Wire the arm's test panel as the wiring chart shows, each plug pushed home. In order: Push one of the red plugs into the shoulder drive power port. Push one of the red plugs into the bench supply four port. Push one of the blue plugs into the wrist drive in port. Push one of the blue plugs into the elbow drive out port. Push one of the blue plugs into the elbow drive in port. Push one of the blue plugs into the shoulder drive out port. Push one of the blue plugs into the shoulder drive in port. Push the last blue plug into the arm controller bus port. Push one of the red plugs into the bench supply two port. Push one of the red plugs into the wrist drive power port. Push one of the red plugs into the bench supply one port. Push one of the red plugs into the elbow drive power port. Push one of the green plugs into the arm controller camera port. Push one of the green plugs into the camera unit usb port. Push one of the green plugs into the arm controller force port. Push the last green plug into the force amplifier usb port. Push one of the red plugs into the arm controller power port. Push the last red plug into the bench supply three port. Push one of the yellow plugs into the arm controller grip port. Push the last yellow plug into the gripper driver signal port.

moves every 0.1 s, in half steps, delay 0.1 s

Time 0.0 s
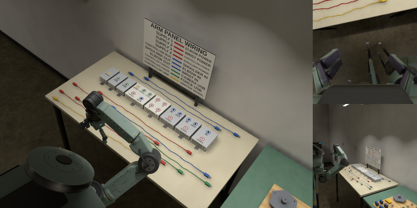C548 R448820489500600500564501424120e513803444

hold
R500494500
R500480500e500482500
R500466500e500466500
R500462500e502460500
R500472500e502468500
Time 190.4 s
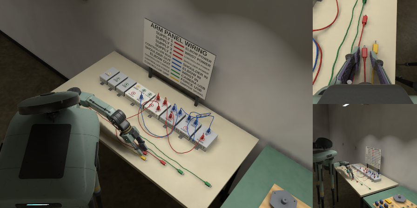C548 R503885513557576468451500413028e399859586

hold
hold
hold
hold
hold
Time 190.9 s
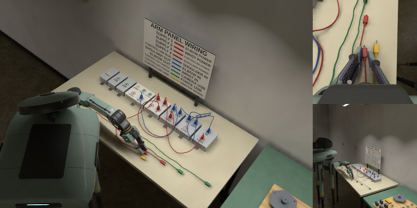C548 R504885514557576469451501413015e399859586

hold
hold
R496478498e502480502
R496448502496498504500e502462504
R499422518490484506500
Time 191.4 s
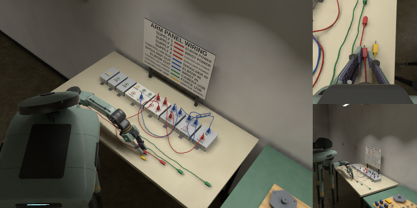C548 R503880514556577468451499413015e399855586

R497416530480470511500
R496424540473456513500
R498436548467448518500
R498448552463444518500e470466495
R498458552463444518500
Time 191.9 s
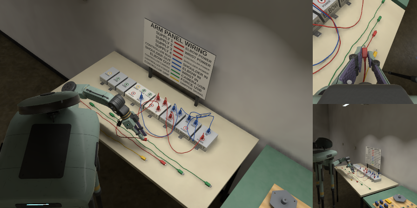C548 R502861525558577472493471405015e394845586

R496466550465446518500
R498470550463444518500
R498476550465444516500
R498478552465444514500e472476491
R498482552463444514500e471472489
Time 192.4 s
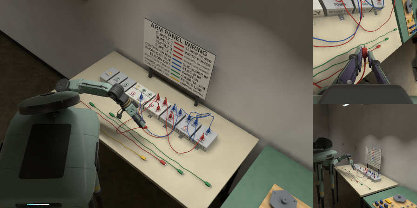C548 R502853539559577476545444430015e387838584

R500484550464444512500
R500486550464444510500
R498488548464446510500
R498488550462444510500
R500490548462444508500e475474487
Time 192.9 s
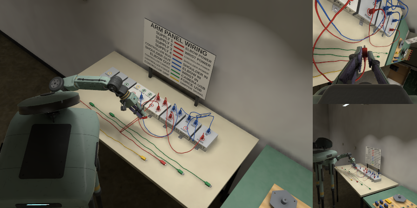C548 R502849552562576481574435485015e380833582

R502490552462444506500
R500492552462446504500
R500492550464446502500
R502494552462446502500
R502494554460446500500e483482489
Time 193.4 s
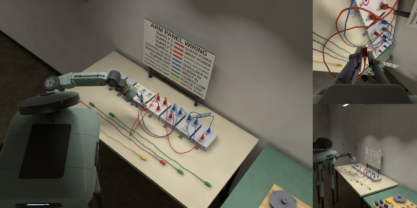C548 R502847567568573489568444546015e374829579

R502496554462450498500e483482489
R503494558460448498500
R505496558460448498500
R505498564460448496500
R505498566460452494500
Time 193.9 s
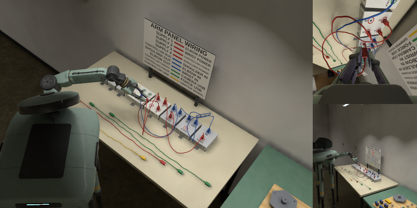C548 R503846583573568496534469589015e371825577

R507498572458452494500e500494498
R512498578458454494500e508490500
R513500575470468495500
R511500572484480497500
R513500559494490498500
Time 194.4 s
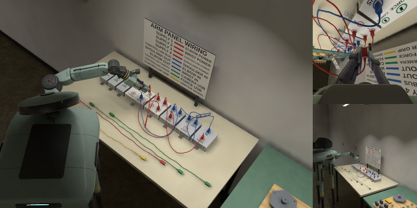C548 R506846603577564500500499600015e374826578

R510500546
R507500524
hold
hold
hold
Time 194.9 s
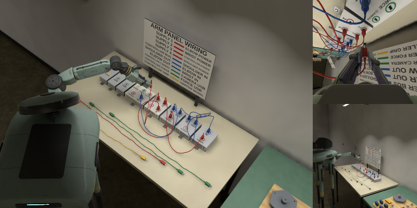C548 R508846609577564501499500600015e377827579

hold
hold
B497497500
B490492500
B481486500
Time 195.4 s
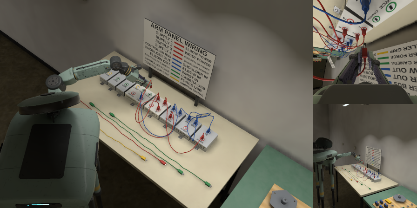C548 R509846607577564501499500600015e379827578

B472479500
B464473500
B458468500
B454464500
B450461500
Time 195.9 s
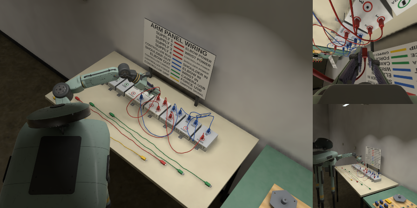C548 R525846588577564501499500600015e395827559

B447460501
B447460501
R498500500 B449461500
R498502502498500500500 B452463500
B457467500
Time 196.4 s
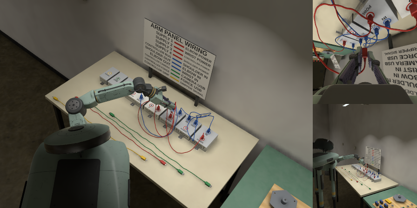C548 R548846561577564501499500600015e418827532

R498500502 B463472500
B469476500
B477483500
B485489500
hold
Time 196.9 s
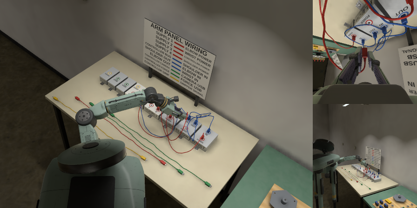C548 R560846546577564501499500600015e430827517

hold
hold
hold
hold
hold
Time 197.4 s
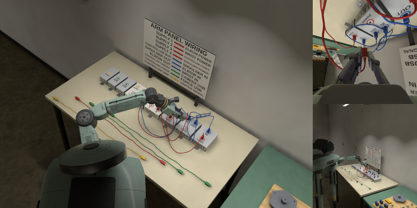C548 R560846546577564501499500600015e430827517

hold
R511518512
R521536525
R523554527
R517556521
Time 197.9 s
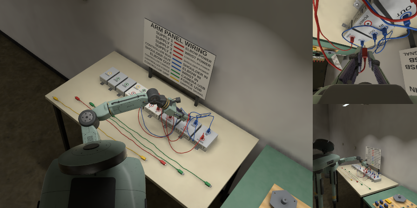C548 R564853550577564500499501600015e434832519

R511550514
R506542506502500500500e500512502
R502524502e498504500
R500506500
hold
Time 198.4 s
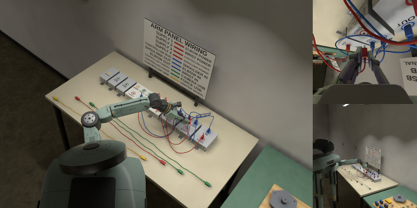C548 R565862552577564501499500600015e435836520

hold
hold
R490512498
R484524497
R488530497
R494528496
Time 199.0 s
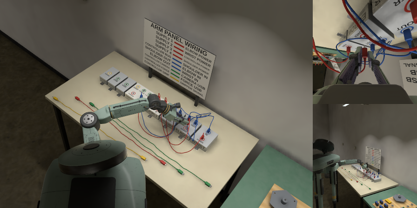C548 R563865552577564501499500600015e432838520

R498522500
R500516502
R500514500
R500514500
R500516500
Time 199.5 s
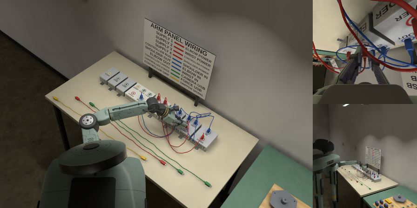C548 R563871551577564501499500600015e432841520

R500516500
R500520500
R500524500e500502500
R500530500e500502500
R502532500
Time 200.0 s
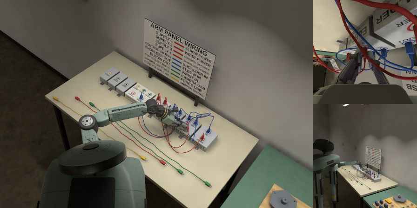C548 R563872552578562501499499600015e430842520

R502532500
hold
hold
hold
R506510498
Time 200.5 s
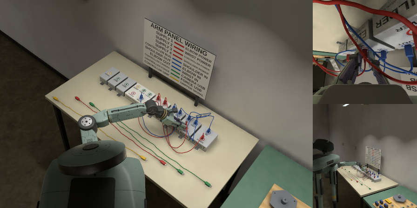C548 R562874552578562502499499600015e430843520

R506500498
R506498498
R504498498
R504498498
hold
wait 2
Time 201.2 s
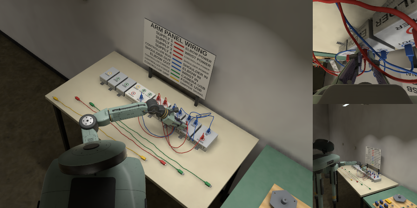C548 R563873552576565501499500600015e431841520

R504496498
hold
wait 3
R502500500
R500500500500500498510
R500500500500500498507
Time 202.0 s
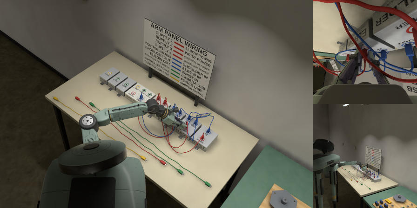C548 R563873552577564501499500600015e431842520

hold
hold
R500500500500500502500
R502496500498500506500
R504490500496500508500
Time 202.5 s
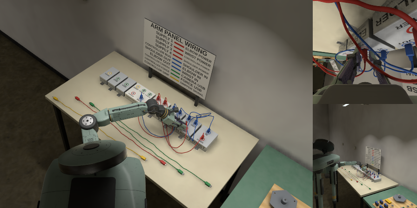C548 R563873552576566501499500600022e432841520

R504492500496500506500
hold
hold
R500500500500500500478
hold
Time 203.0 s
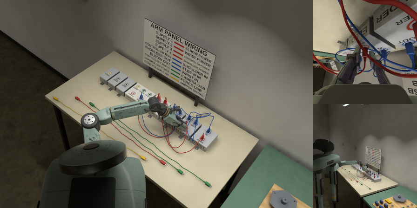C548 R563872552574568500499502600021e434839520

hold
hold
hold
hold
hold
